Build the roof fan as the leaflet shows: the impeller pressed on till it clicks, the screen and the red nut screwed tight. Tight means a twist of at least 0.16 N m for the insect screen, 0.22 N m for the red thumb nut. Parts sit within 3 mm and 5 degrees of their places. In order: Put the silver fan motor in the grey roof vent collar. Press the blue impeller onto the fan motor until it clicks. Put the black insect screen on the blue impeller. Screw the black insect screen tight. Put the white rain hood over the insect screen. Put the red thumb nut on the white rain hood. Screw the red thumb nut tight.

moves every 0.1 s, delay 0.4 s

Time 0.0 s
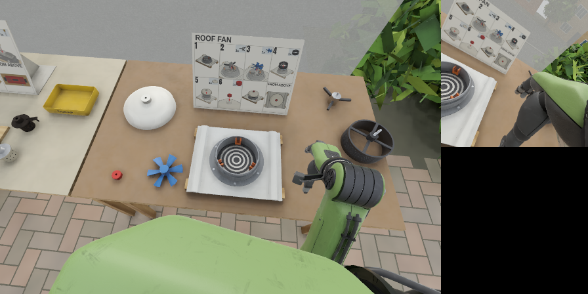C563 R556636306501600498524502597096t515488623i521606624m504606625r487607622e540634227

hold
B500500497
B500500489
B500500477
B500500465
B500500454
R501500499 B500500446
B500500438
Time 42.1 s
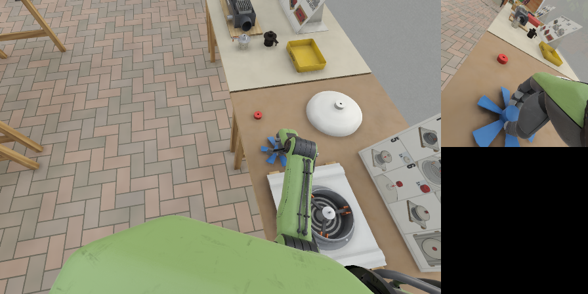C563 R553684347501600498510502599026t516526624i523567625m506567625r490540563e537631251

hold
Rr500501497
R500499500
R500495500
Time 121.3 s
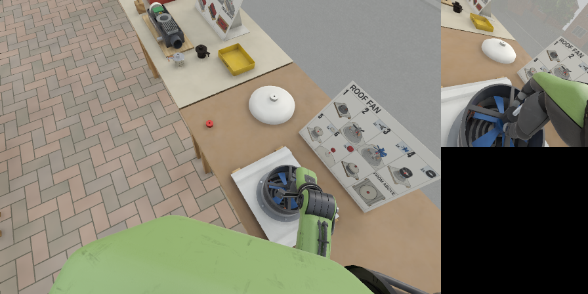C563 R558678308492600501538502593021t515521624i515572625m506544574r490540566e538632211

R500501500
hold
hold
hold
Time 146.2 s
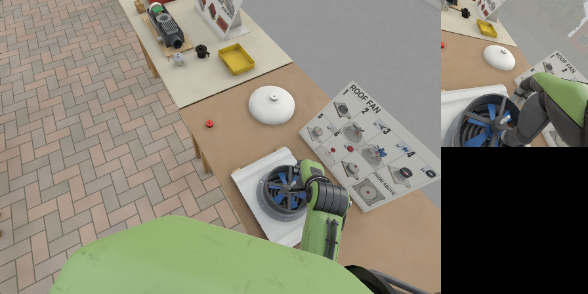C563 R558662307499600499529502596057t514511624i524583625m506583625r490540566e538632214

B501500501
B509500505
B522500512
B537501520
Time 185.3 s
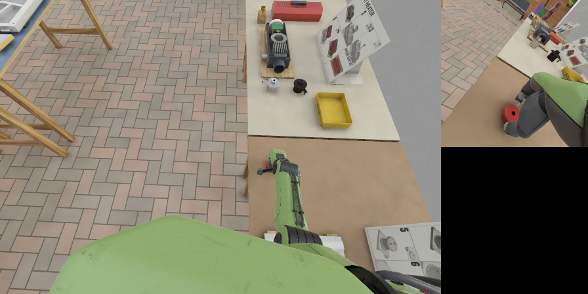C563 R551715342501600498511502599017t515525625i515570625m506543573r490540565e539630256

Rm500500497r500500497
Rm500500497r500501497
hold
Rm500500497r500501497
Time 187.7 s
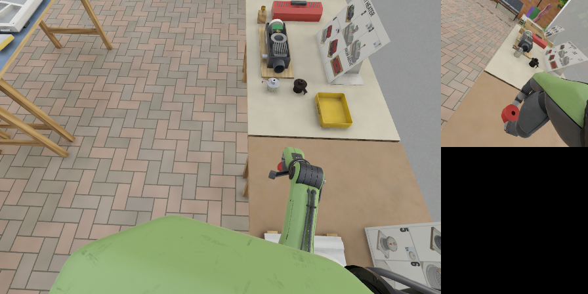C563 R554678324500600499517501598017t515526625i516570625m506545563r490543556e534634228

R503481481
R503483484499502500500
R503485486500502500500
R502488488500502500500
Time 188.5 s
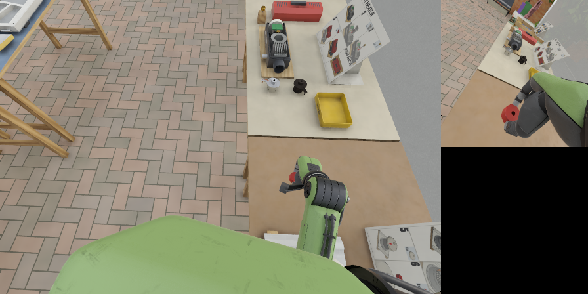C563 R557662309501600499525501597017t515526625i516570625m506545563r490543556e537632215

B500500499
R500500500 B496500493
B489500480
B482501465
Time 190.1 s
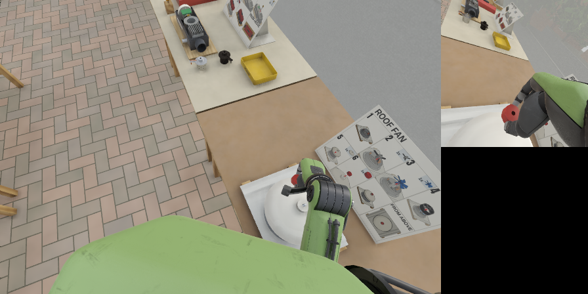C563 R558661307501600499526501597017t515526625i516570625m506545563r490543556e538632215

R500501503
hold
R500500502
hold
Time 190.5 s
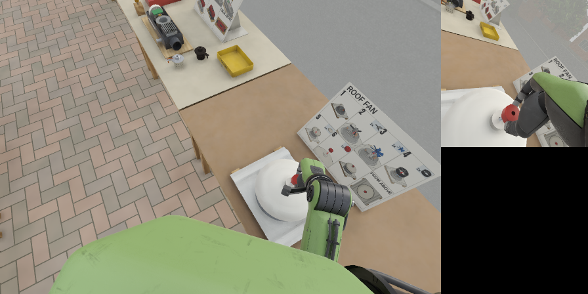C563 R558661307501600499526501597017t515526625i516570625m506545563r490543556e538632215

hold
hold
hold
R500502502
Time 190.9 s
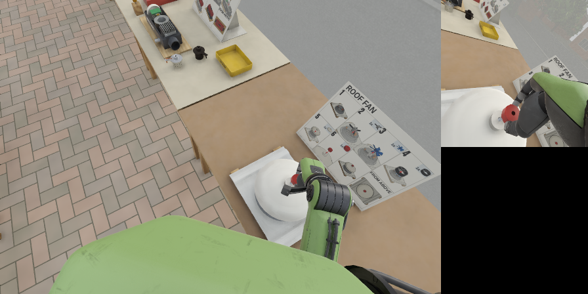C563 R558661307501600498526501597017t515526625i516570625m506545563r490543556e538632214

R499504502
R499505502
R498505502500499500500
R498506503
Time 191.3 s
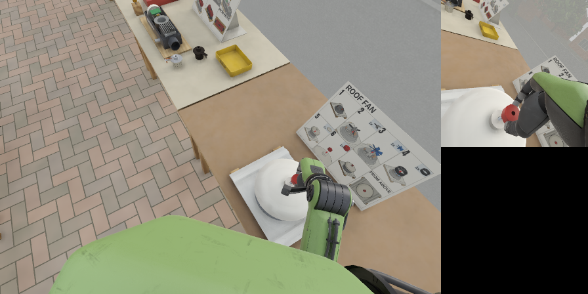C563 R558661307501600498526501597017t515526625i516570625m506545563r490543556e538632214

R499507503
R499506502
R499504501
R500502500499500500500
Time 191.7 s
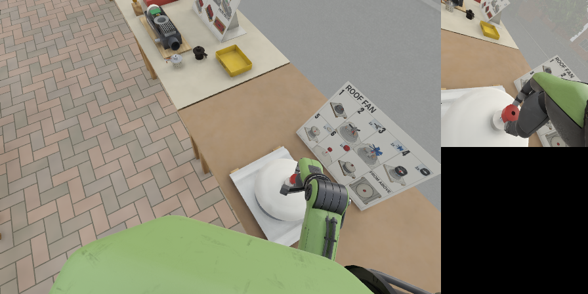C563 R557663309500600498525502597017t515526625i516570625m506545563r490543556e537632215

R500501500
hold
hold
hold
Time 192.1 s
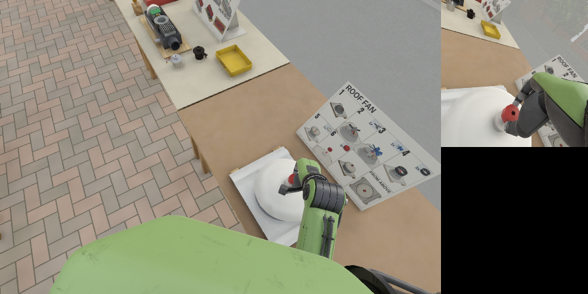C563 R557665309500600498525502597017t515526625i516570625m506545563r490543556e536632215

hold
hold
R499499500
hold
Rt502513497i501487497
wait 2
R500501499
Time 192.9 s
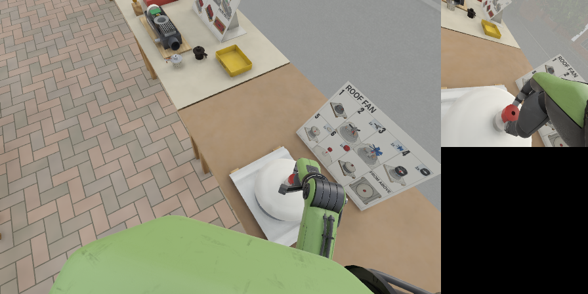C563 R557665309500600498525502597017t515526625i516570625m506545563r490543556e536632215

R499501498
R499502498
R500502500
hold
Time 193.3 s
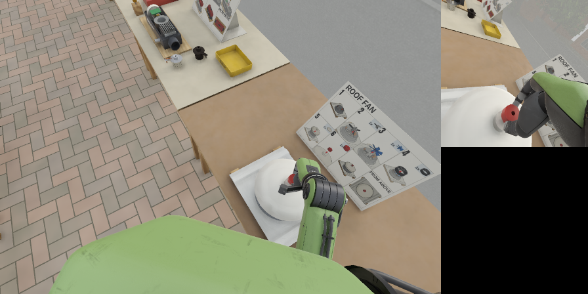C563 R557665309500600498525502597017t516525625i515570625m506545563r490543556e536632215

R501501500
hold
R500501500
R500501500
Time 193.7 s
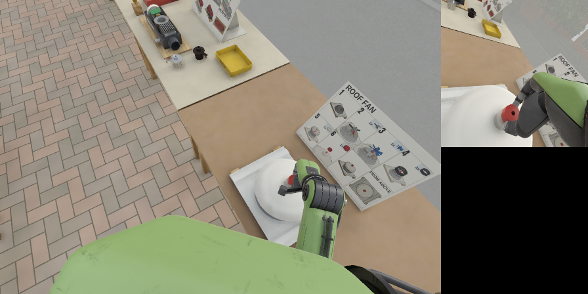C563 R557666309500600498525502597017t516525625i515570625m506545563r490543556e536632215

R500501501
R499501500t500513497
R499501500
hold
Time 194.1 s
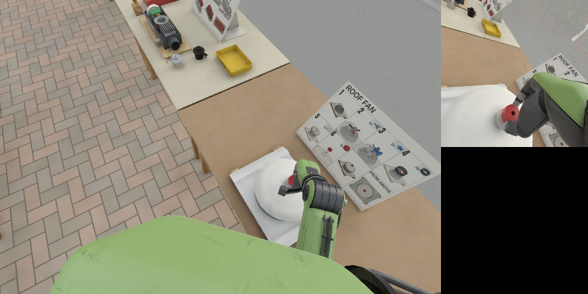C563 R557666309500600498525502597017t516525625i515570625m506545563r490543556e536632215

R499501500
R499502500
R500502500
R500502500
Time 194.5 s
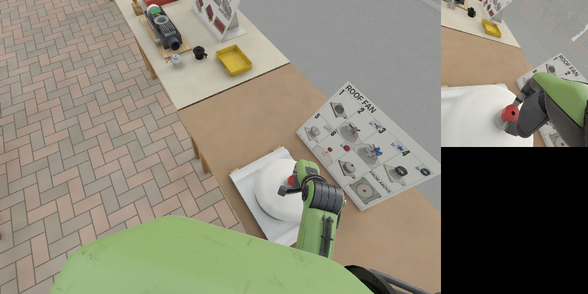C563 R557667309500600498525502597017t516525625i515570625m506545563r490543556e536632215

hold
R500502500
hold
R499501500
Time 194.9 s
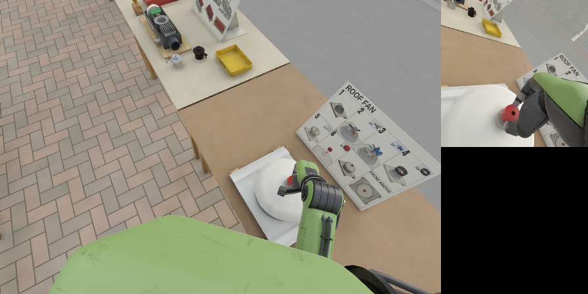C563 R557668309500600498525502597017t516525625i515570625m506545563r490543556e536632214

R499501500
hold
R500502499
hold
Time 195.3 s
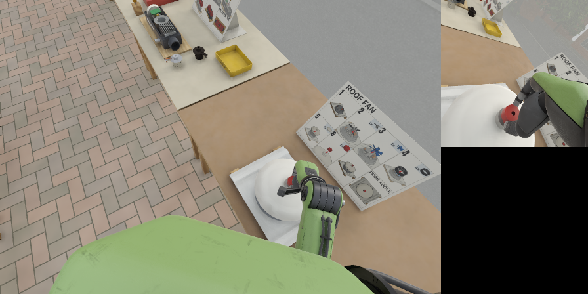C563 R557668309500600498525502597017t516525625i515570625m506545563r490543556e536632214

R500501500500500500500
R499501500
R500499500
hold
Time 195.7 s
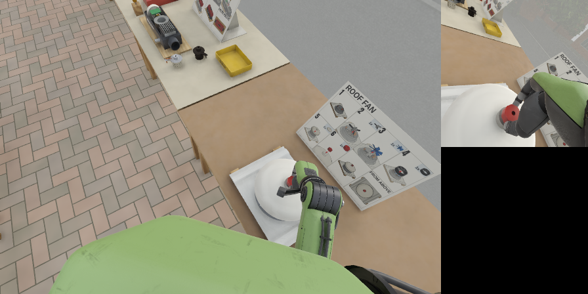C563 R557669308500600498525502597017t516526625i515570625m506545563r490543556e536632214

hold
Rt500513497i502486497
hold
hold
Rt501511498i501489498m500500501
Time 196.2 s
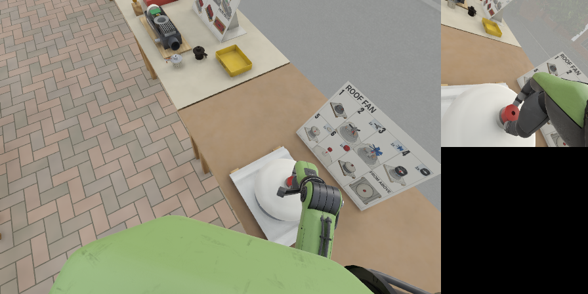C563 R557669308500600498525502597017t515526625i516570626m506545563r490543556e536632214

R499500499t500500499i500500499m500500502r500500502
Rt499495500i500505500m500500503r500499502
Rt495496500i505504500r500499503
Rt488499500i512500500m500500502
Rt483505500i516494500m500500502r500500502
Rt484509500i515491500
Rt492510500i507491500m500500502r500500501
Rt503512500i499489499r500500501
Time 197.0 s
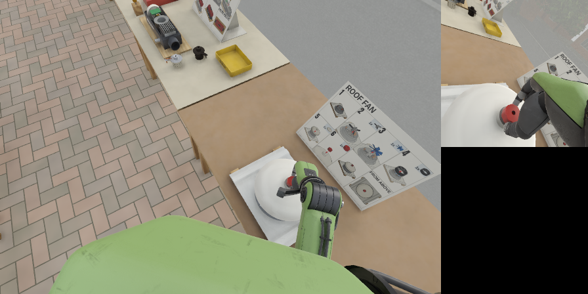C563 R557669308500600498525502597023t513522625i518574626m506545566r490542559e536632214

Rt510513499i493487497
Rt512509500i493489497r500500501
Rt511507500i493491497
Rt511507500i492491497m500500501
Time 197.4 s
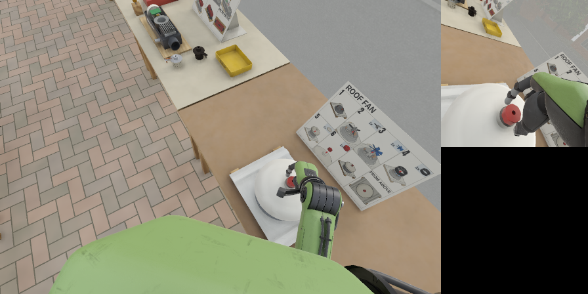C563 R557669308500600498525502597009t496530624i534565626m506545568r490542560e536632214

R500499500t512507499i492491497
Rt513508498i491491497
Rt514509497i491491496
Rt514510496i491490496r500500501
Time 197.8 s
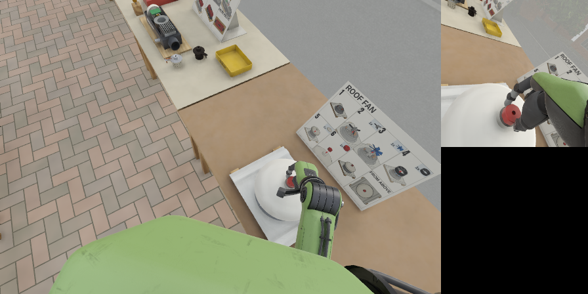C563 R557669308500600498525502597007t500532625i532564626m506545568r490542561e536632214

Rt513512496i492488496
Rt511513496i494487497
Rt505500500i495500500
Rt503498500i498502500
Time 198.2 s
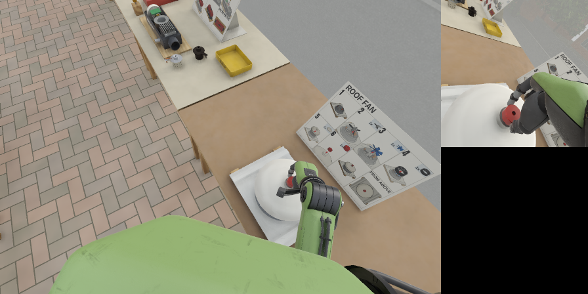C563 R557669308500600498524502597014t507527625i524569626m506545569r490542561e536632214

Rt501495500i499504500
R500500500t498496500i501503500
Rt490498500i509501500
Rt483504500i516496500
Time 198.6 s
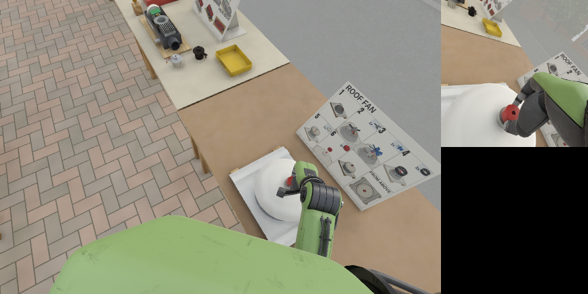C563 R557669308500600498524502597018t516525625i514571626m506545569r490542562e536632214

Rt481509499i518492499
Rt488510499i512490499
Rt498511500i503490499
Rt507512500i495488498
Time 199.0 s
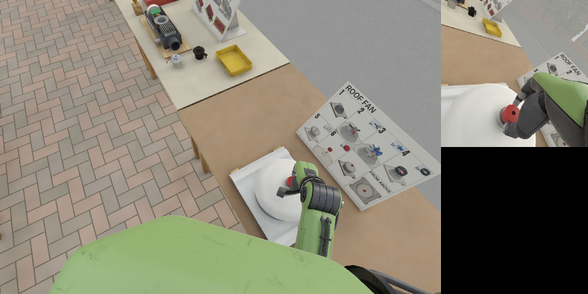C563 R557669308500600498525502597023t511521625i520574626m506545569r490542562e536632214

Rt510513499i492487497
Rt511508500i493491498
Rt511507500i493491498
Rt512507499i492491497
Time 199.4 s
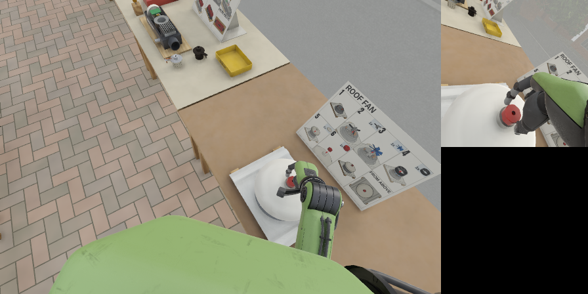C563 R557669308500600498525502597007t497532625i534563625m506545569r490542562e536632214

Rt512508498i491491497
Rt513509497i491491496
Rt514510497i491490496
Rt514512496i492489496
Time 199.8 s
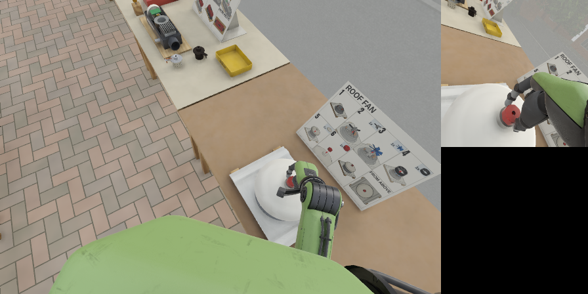C563 R557669308500600498525502597008t501531625i531564626m506545569r490542562e536632214

Rt512513496i493488497
Rt509514496
Rt503499500i497501500
Rt501496500i499504500
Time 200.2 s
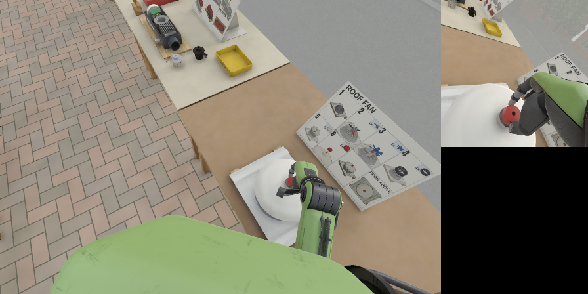C563 R557669308500600498524502597015t509526625i521569626m506545569r490542562e536632214

Rt500495500i500504500
R500500500t494497500i506502500
Rt486501500i514498500
Rt481507500i518493500
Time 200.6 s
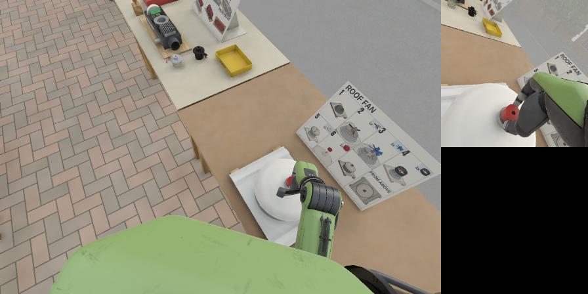C563 R557669308500600498524502597018t517525625i514571626m506545569r490542562e536632214

Rt483509499i515492500
Rt494511499i506491499
Rt504512499i497489498
Rt510513500i492487497
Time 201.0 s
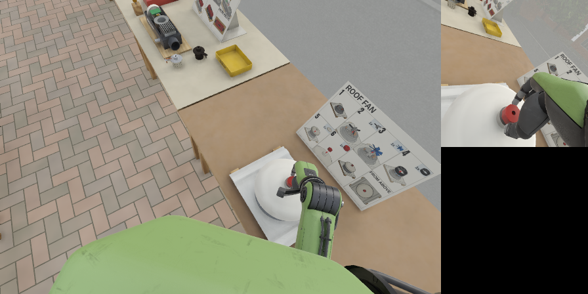C563 R557669308500600498525502597022t507522625i524573626m506545569r490542562e536632214

Rt511508501
Rt511507500
Rt512507499i493491497
Rt513508498i492492497
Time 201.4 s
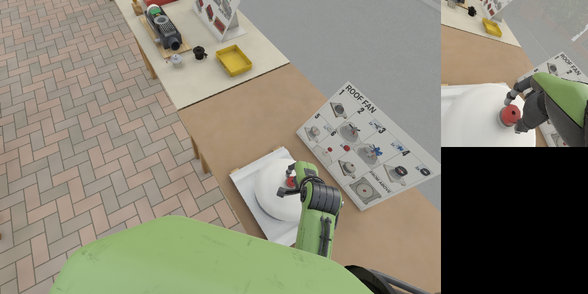C563 R557669308500600498525502597006t498533624i533563625m506545569r490542562e536632214

Rt514508498i491492497
Rt514509497i491491496
Rt513511496i491490496
Rt512512496i492488496
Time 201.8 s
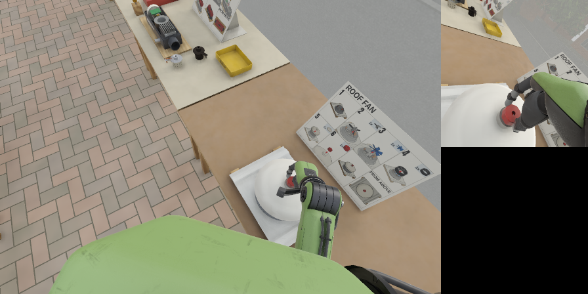C563 R557669308500600498524502597009t501531625i530565626m506545569r490542562e536632214

Rt510513496i495487497
Rt505500500i497500500
Rt503497500i499503500
Rt501495500i499504500
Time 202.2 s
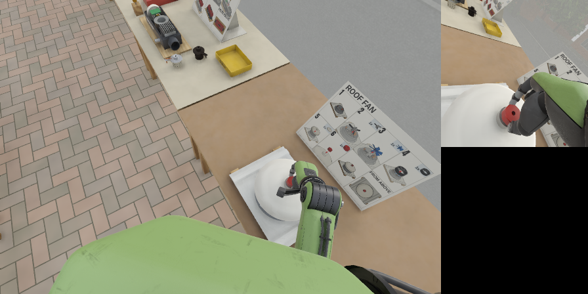C563 R557669308500600498524502597016t511526625i519570626m506545569r490542562e536632214

Rt497496500i503503500
Rt489499500i510500500
Rt482505500i517495500
Rt481509500i517491500
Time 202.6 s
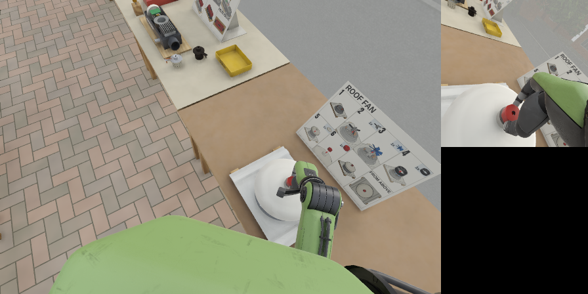C563 R557669308500600498525502597019t517524625i514572626m506545569r490542562e536632214

Rt489510500i510491500
Rt500512500i500490499
Rt509514500i494488498
R500501500t510513499i492487497
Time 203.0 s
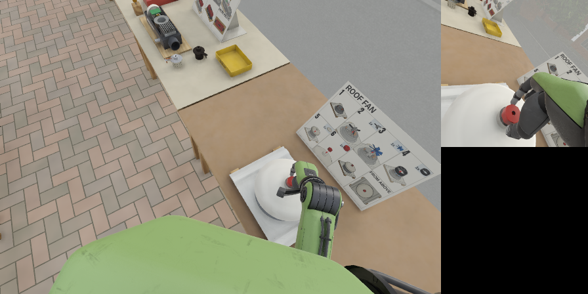C563 R557669308500600498525502597020t503523625i528572626m506545569r490542562e536632214

Rt511508500i493490497
Rt512507500i493491497
Rt513507499i493491497
Rt514508498i492492496
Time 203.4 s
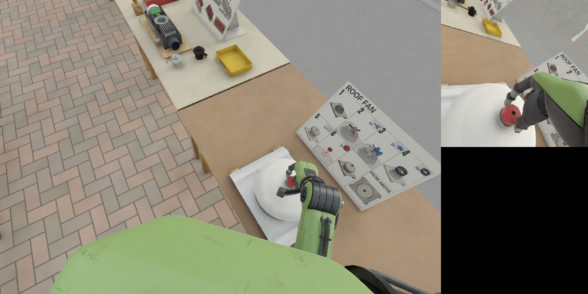C563 R557669308500600498525502597006t498533625i533563626m506545569r490542562e536632214

Rt514509497i491491496
Rt515510497i491490497
Rt514511497i492489497
Rt512513496i494488497
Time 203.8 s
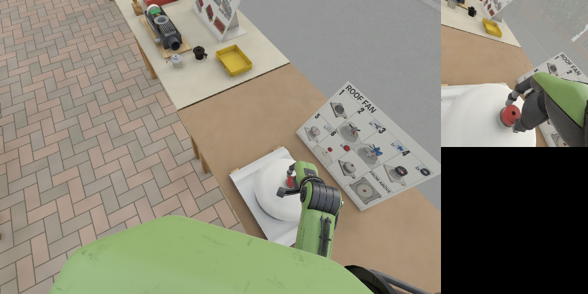C563 R557669309500600498524502597010t501530625i529565626m506545569r490542562e536632214

hold
Rt503498500i497502500
Rt502495500i499505500
Rt500495500
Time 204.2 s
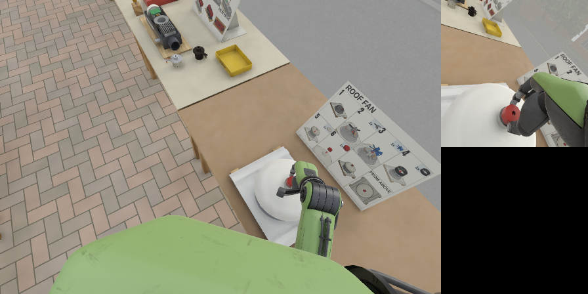C563 R557669309500600498524502597016t512526625i518570626m506545569r490542562e536632214

Rt493498500i507502500
Rt484503500i514497500
Rt480508500i518492500
Rt486510499i514491499
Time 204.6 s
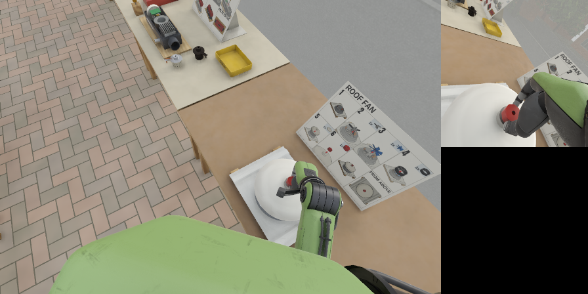C563 R557670308500600498525502597021t517523625i514573626m506545569r490542562e536632214

Rt496511499i505490499
Rt506512500i496488498
Rt510513499i492487497
Rt511508500i493490498
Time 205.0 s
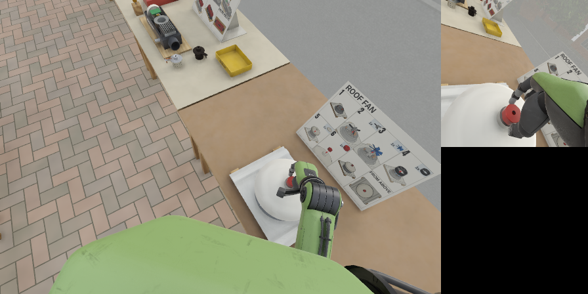C563 R557670308500600498525502597016t499526625i531570626m506545569r490542562e536632214

Ri494491498
Rt511507500i494491498
Ri494491497
Rt511508499i493491497
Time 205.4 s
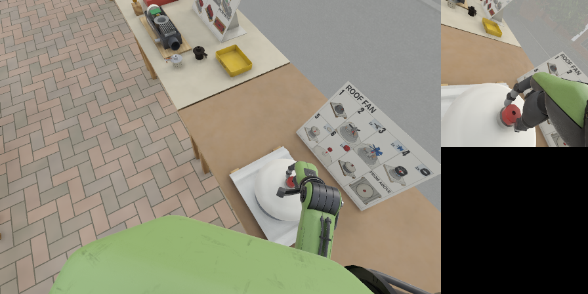C563 R557669308500600498525502597005t498533625i532563625m506545569r490542562e536632214

Rt511509498i493491496
Rt511509498i493491496
Rt511510498
Ri495490497
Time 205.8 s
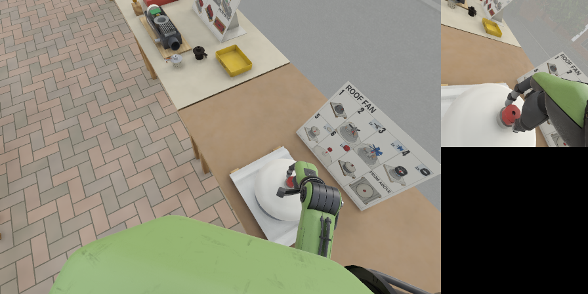C563 R557669308500600498524502597009t501531625i530564626m506545569r490542562e536632214

Rt500499500i499501500
Rt498497500i501503500
Rt497496500i502504500
Rt496498500i504501500
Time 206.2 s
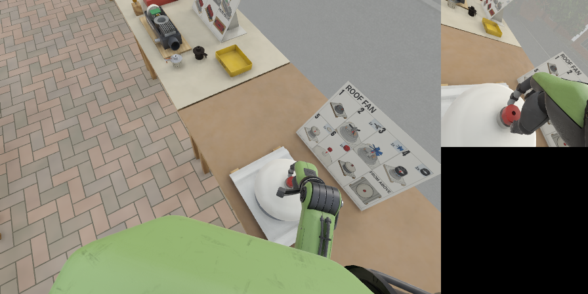C563 R557670308500600498524502597013t505528625i526567625m506545569r490542562e536632214

Rt494502500i506498500
Rt493505500i508495500
Rt493506499i506495500
Rt499507499i502494499
